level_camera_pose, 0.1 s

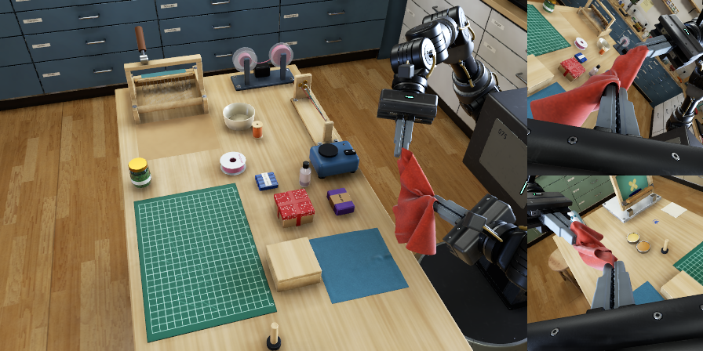R 274 614 733, -19 53 -83, -98 0 22, 2. L 321 641 611, -44 26 86, 71 -48 51, 2. Camera 1816, 0 68 73, 100 0 0
R569654433481553417402500522002 L580660403456526586571452551002

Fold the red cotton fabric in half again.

R569654433481553417402500522004 L580660403456526586571452551042
